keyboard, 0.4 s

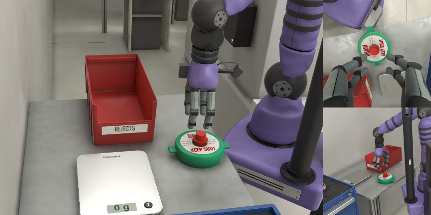R 116 515 867, 0 100 0, 6 0 -100, 44, tips 18 -30 147, 18 30 147, -18 30 147, -18 -30 147. Camera 1481, 3 50 87, 100 -6 0

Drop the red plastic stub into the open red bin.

> a1 f7 w4 x1
